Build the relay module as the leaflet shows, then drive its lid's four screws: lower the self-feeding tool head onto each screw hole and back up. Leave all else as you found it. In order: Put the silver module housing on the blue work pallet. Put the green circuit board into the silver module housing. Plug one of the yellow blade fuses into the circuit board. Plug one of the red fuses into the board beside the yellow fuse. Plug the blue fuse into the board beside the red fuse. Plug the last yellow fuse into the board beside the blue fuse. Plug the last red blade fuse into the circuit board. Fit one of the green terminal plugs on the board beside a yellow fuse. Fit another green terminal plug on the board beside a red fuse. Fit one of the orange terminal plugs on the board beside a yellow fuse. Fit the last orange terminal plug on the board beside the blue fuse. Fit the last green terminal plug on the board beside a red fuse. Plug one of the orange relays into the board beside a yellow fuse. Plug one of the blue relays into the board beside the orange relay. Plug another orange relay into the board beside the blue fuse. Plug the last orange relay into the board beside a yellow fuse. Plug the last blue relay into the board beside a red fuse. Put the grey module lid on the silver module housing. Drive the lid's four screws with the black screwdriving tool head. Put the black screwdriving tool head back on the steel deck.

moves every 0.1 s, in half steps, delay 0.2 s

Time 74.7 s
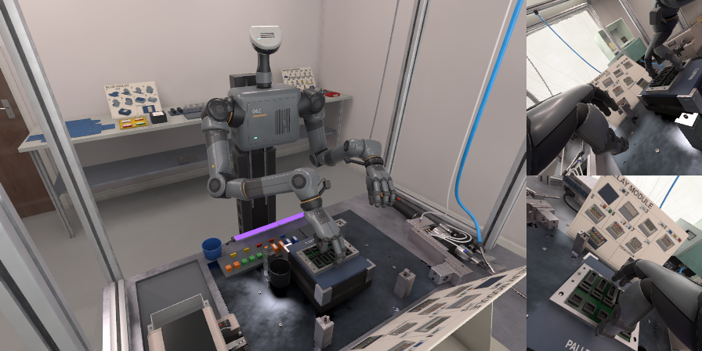C528 R544644401504600502546500411085t517496623i528597625m506598625r487541562e459625468 L594632446498588453501547588055t517489624i527418625m506417625r484416621e569640563

R500486500
R500478500
R500468500t500501500
R498462501
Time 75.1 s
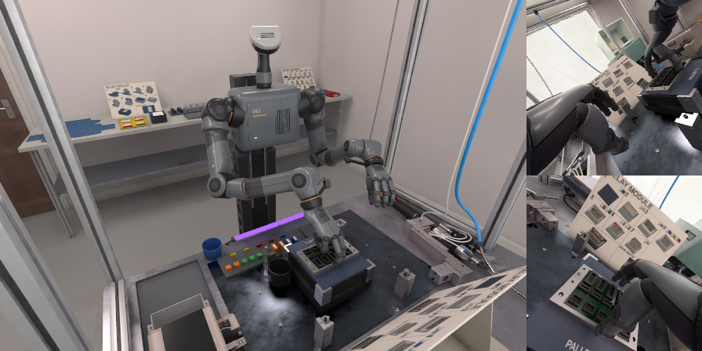C528 R544642401504600502546500411085t517496623i528597625m506598625r487540566e459625467 L594632446498588453501547588055t517489624i527418625m506417625r484416621e569640563

R500464500
R500472500
R500484500
hold
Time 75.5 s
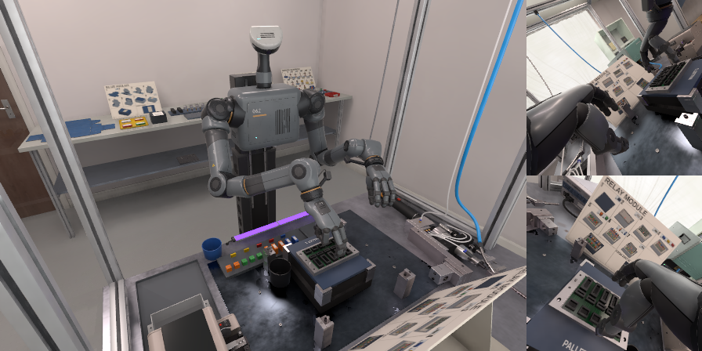C528 R544635401504600502546500411084t517497623i528597625m506598625r487541567e460623465 L594632446498588453501547588055t517489624i527418625m506417625r484416621e569640563

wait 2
Rt499498500i500501500m500493499
Rt499496500i500504500m500473492
Rt500493499i501507499m500453472
Rt500493499i501507499m500457456
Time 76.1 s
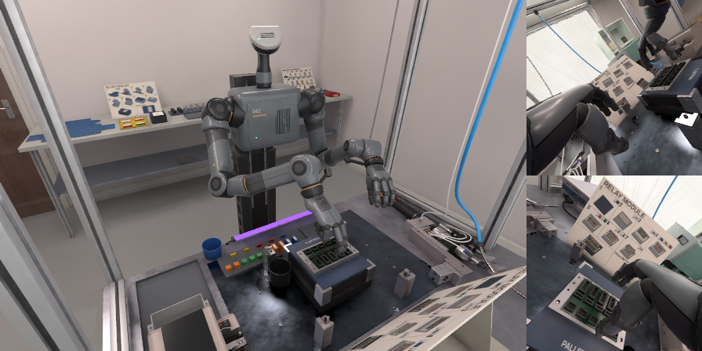C528 R544633401504600502546500411084t517497623i528597625m506596625r487541567e461622465 L594632446498588453501547588055t517489624i527418625m506417625r484416621e569640563

Rt500494498m500475464
Rt500497499
Rm500498493
Rm500500495
